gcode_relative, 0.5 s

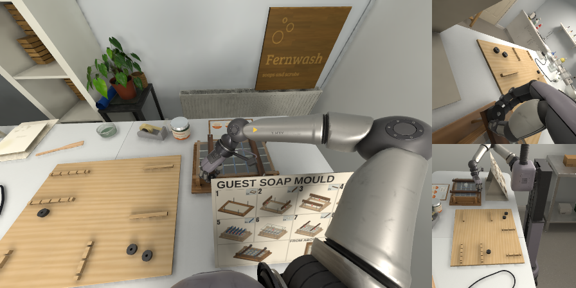R 379 -18 101, 0 1 -100, -37 93 1, 18, tips 11 23 104, 19 54 106, 4 53 105, -9 35 47. Base. Head -6 49. Camera 129 -9 563, 66 -6 -75, -10 -100 0

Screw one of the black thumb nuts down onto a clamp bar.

G91 G1 X0.0 Y0.0 Z0.0 A-0.3 B0.3 C7.1 S21.0
M100 (thumb) -6.0 -32.4 13.1
M100 (index) 1.7 20.3 6.5
M100 (middle) -0.9 15.7 6.4
M100 (ring) 0.0 -0.4 -0.4
